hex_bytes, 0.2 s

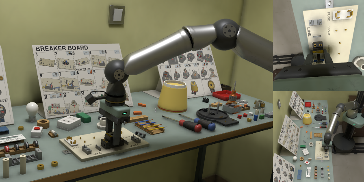R -38 461 1057, 1 100 1, -59 0 81, 33. Camera 500, 2 27 96, 100 -9 0

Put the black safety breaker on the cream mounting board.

802804815800800800CB6
